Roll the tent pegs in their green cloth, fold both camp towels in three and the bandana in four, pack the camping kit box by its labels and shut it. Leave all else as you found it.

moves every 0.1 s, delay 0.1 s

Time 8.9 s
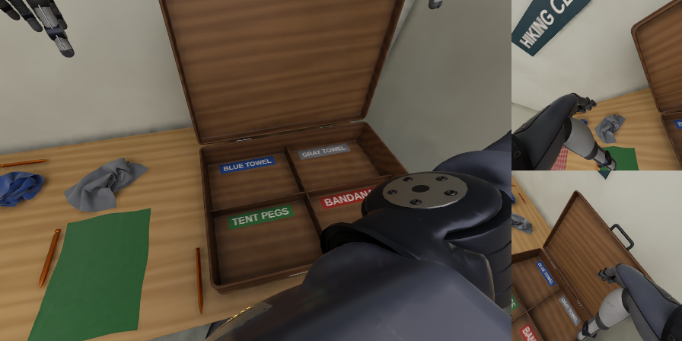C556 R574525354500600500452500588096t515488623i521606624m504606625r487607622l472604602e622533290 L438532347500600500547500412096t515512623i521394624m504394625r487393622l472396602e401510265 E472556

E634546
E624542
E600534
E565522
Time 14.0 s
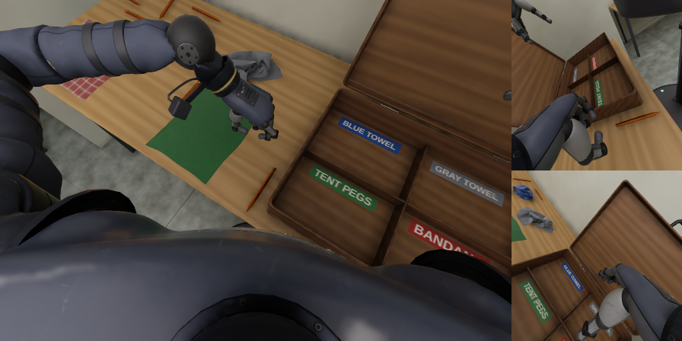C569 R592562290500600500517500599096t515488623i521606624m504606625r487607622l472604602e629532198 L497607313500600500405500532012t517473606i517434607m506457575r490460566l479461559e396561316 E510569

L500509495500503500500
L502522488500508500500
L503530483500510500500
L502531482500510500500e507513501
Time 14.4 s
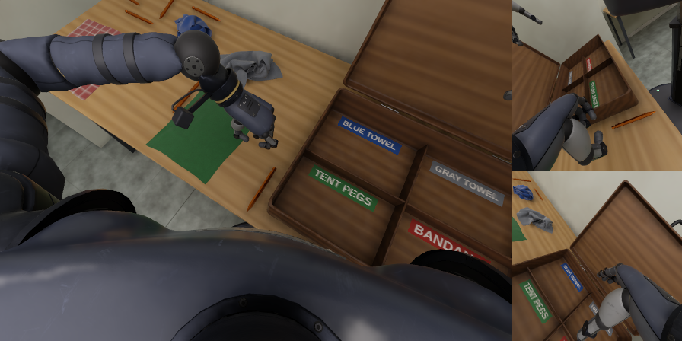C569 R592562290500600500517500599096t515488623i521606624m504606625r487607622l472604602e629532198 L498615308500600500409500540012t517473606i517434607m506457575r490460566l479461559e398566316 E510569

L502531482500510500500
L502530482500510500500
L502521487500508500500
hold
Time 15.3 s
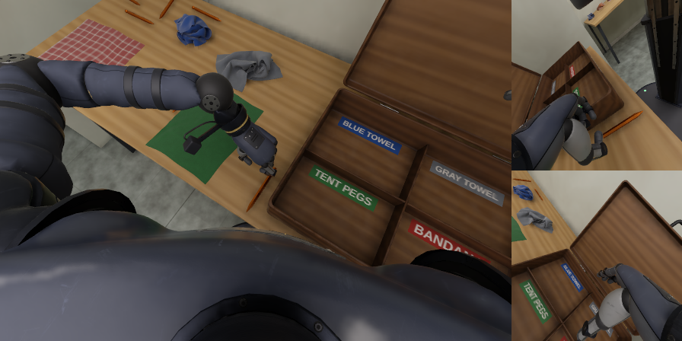C569 R592562290500600500517500599096t515488623i521606624m504606625r487607622l472604602e629532198 L499630301501600499416501553012t517472606i517434607m506457575r490460566l479461559e401573316 E510569

L502532499498500497500t500500501i500500501m500500499
L502532499498500497500m499500500
L502532499498500497500m500500501
L502530500498500497500
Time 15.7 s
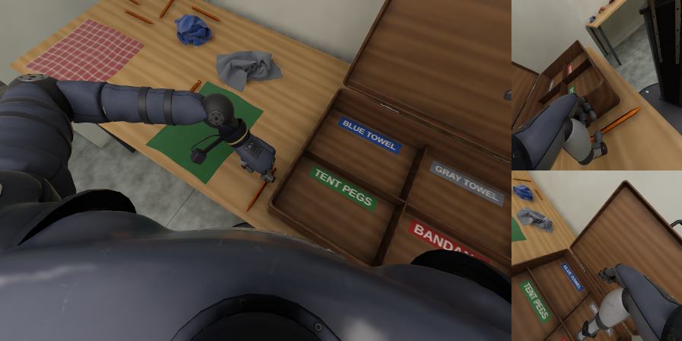C569 R592562290500600500517500599096t515488623i521606624m504606625r487607622l472604602e629532198 L500644301505600496416507553012t517472607i518434608m506457574r490460566l479461559e402581312 E510569

L503526498t500500499i500501499
L505521497500500499500e506509499
L506519496e508508500
L506518496e507508499
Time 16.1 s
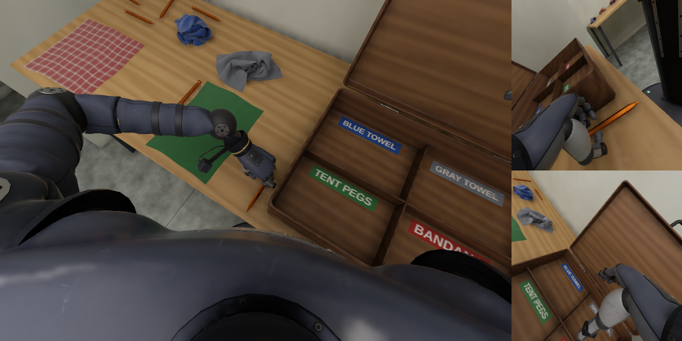C569 R592562290500600500517500599096t515488623i521606624m504606625r487607622l472604602e629532198 L502654300507600495416509553011t517472606i518434607m506457575r490460566l479461559e405586311 E510569

L504511497
hold
hold
Li500499501
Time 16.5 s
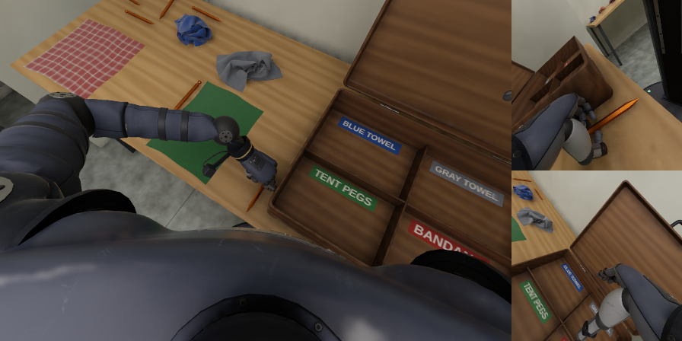C569 R592562290500600500517500599096t515488623i521606624m504606625r487607622l472604602e629532198 L503657299507600495416509553011t517472606i518435607m506457575r490460566l479461559e406587311 E510569

L500500500t500504501i499494501
L498502501501500501500t499509501i498487500
L497503502501500502500t499508501i498486499
Lt499504500i499489499
Li499493499
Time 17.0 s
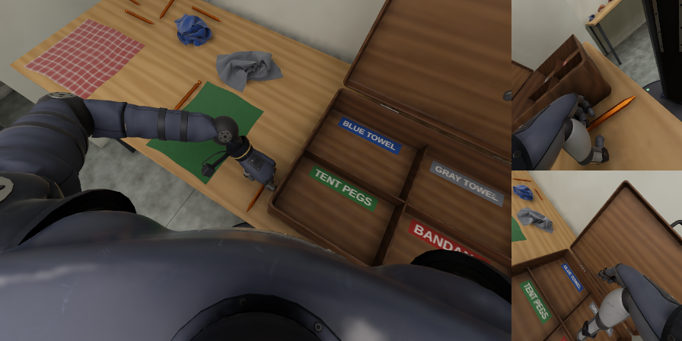C569 R592562290500600500517500599096t515488623i521606624m504606625r487607622l472604602e629532197 L502659300506600495416508553025t516480607i516424607m506457575r490460566l479461559e406587311 E510569

hold
hold
L501500499501499501500
L501503499i499496500
L500505500501500501500i500498501
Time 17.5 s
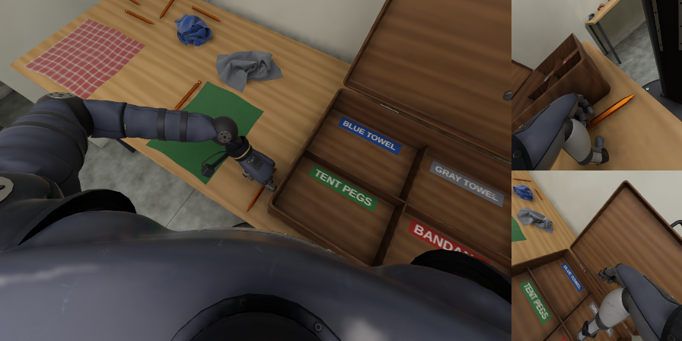C569 R592562290500600500517500599096t515488623i521606624m504606625r487607622l472604602e629532198 L501659300506600496415507553026t516480607i516421607m506457575r490460566l479461559e405587310 E510569

L500506500501500502500i500500501
L500506500
L500505500i500502500
L500503500i500502500
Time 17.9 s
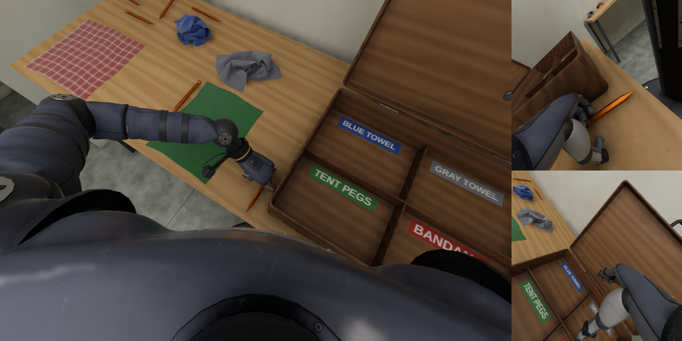C569 R592562290500600500516500599096t515488623i521606624m504606625r487607622l472604602e629532198 L501662300505600497415506553026t516480607i516422608m506457575r490460566l479461559e406588310 E510569

Li500503500
R500500500
Lt501500500
Lt501499500i501503500
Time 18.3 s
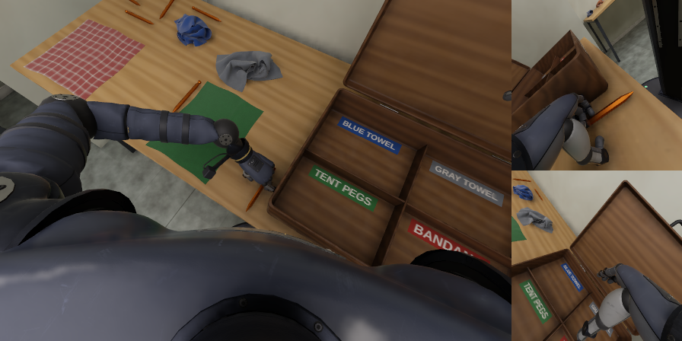C569 R592562290500600500517500599096t515488623i521606624m504606625r487607622l472604602e629532198 L501662300504600497415505553025t516481606i516425608m506457575r490460566l479461559e406588311 E510569

Lt501496500i501505500
Li501505500
Li500505500
Li500505500
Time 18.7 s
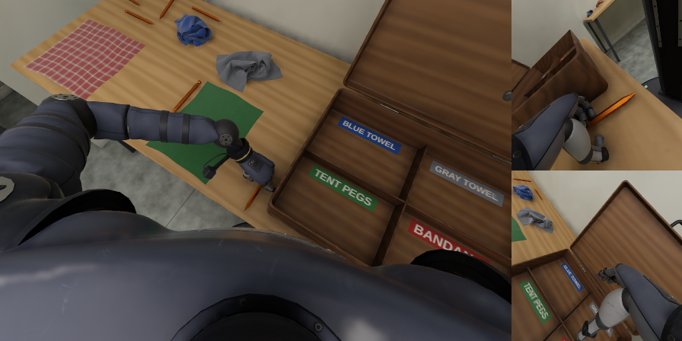C569 R592562290500600500517500599096t515488623i521606624m504606625r487607622l472604602e629532198 L501662300504600497415505553019t517478606i517430608m506457575r490460566l479461559e406588310 E510569

Li500505500
Lt500497501i500505500
Lt500496501i500505500
Lt501495500i501505500
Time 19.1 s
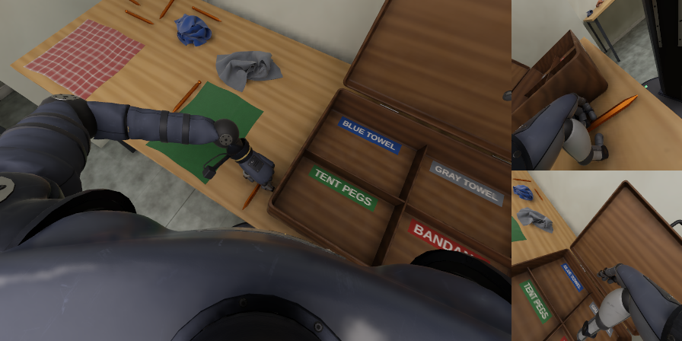C569 R592562290500600500517500599096t515488623i521606624m504606625r487607622l472604602e629532198 L501662300504600497415505553014t517475606i518437608m506457575r490460566l479461559e406588311 E510569

Lt501495500i501505500
Lt501496500i501505500
Lt500496500i500505499
Lt500496500i500505499
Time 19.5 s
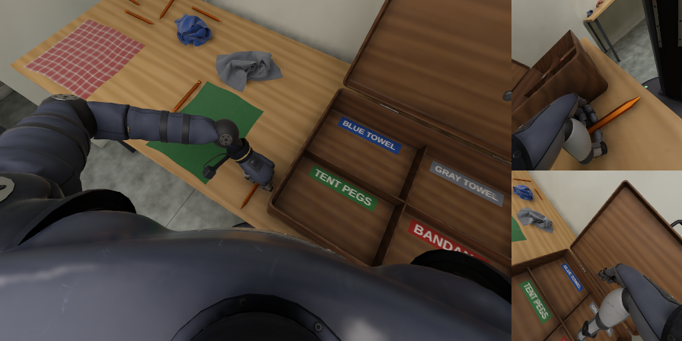C569 R592562290500600500517500599096t515488623i521606624m504606625r487607622l472604602e629532198 L501662300504600497415505553005t518470606i519443608m506457575r490460566l479461559e406588310 E510569

Li500503500
Lt500499499i500502499m500500499r500500499
Lt501498498i501504497m500500497r500500497l500500497
hold
Lt500497499i501505498m500500497r500500497
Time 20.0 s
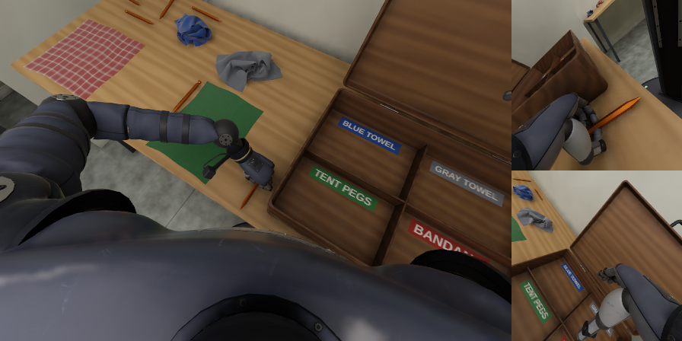C569 R592562290500600500517500599096t515488623i521606624m504606625r487607622l472604602e629532198 L501662300504600497415505553003t518468606i519444608m506457573r490460564l479461557e406588310 E510569

Lm500500497r500500497l501499498
hold
Lm500500497r500500497l501499498
hold
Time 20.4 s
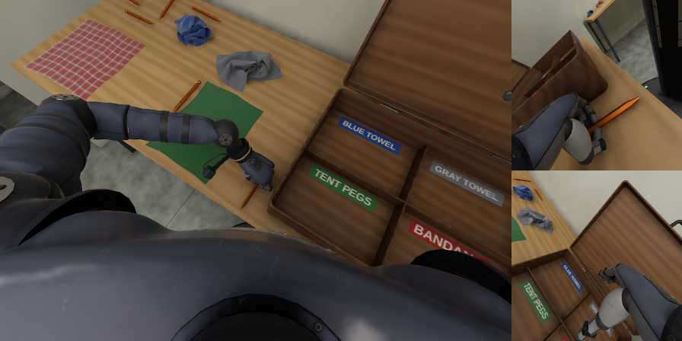C569 R592562290500600500517500599096t515488623i521606624m504606625r487607622l472604602e629532198 L501662300504600497415505553002t518467606i519443608m507457569r490460561l479460555e406588310 E510569

L499498501m500500497r500499498l500500498
L498494501
L497491502
L497490502m500499498r500499499l500499499
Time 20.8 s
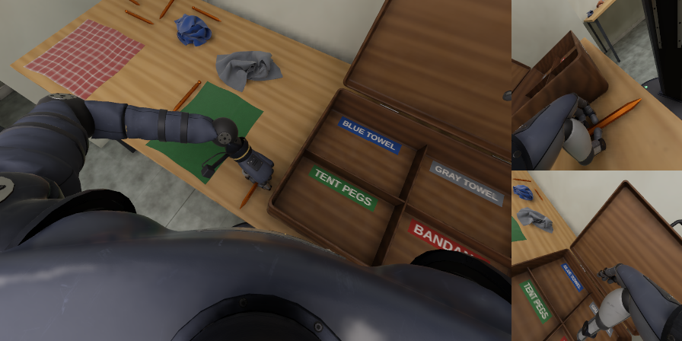C569 R592562290500600500517500599096t515488623i521606624m504606625r487607622l472604602e629532198 L500660301504600497415505553001t518467606i519444608m507456566r490459559l479459553e405587310 E510569

L498491502
L498491502
L498494501r499499499
hold
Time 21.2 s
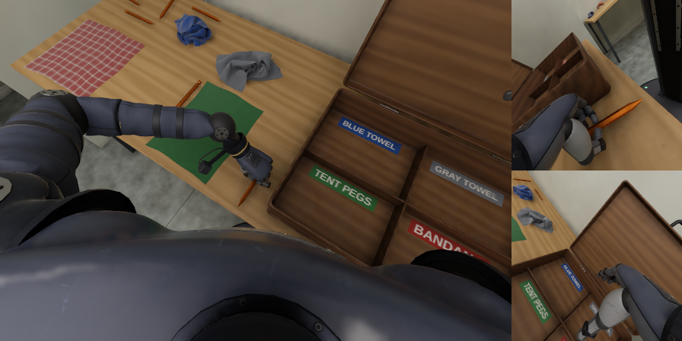C569 R592562290500600500517500599096t515488623i521606624m504606625r487607622l472604602e629532198 L499656302504600497415505553002t518467606i519444608m507455564r490458558l478458552e403585311 E510569

hold
L494493504500496501500
L487487509501491502500
L484485512501488502500
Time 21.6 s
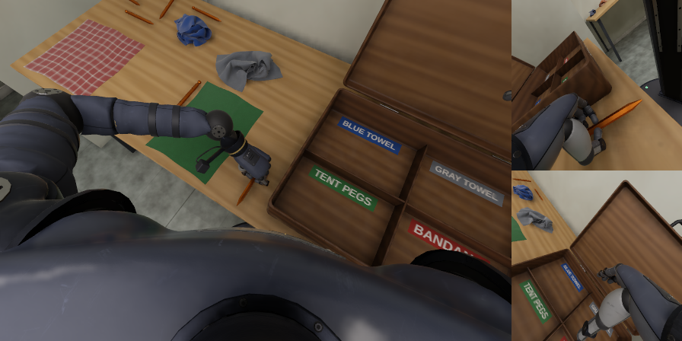C569 R592562290500600500516500599096t515488623i521606624m504606625r487607622l472604602e629532198 L496653303503600498412504547002t518467606i519444608m507455564r490458557l478458552e400583310 E510569

L485485512501488502500
L485485511501489502500
L485486511501489502500
L483491511500486501500
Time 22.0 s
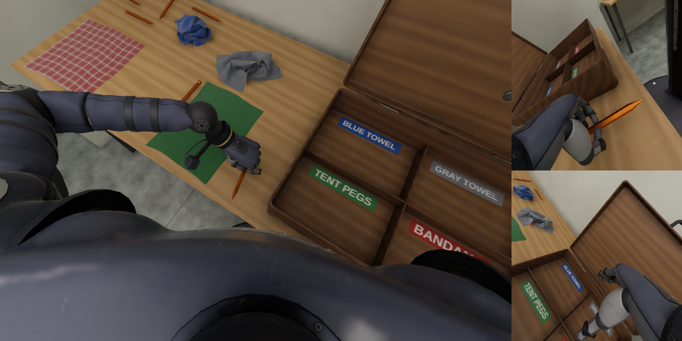C569 R592562290500600500517500599096t515488623i521606624m504606625r487607622l472604602e629532198 L489647309500600500405500531002t518467606i519444608m507455564r490458557l478458552e392578306 E510569

L481497512500484501500
L480500511500483500500
L480501511500483500500
L480500512500483500500
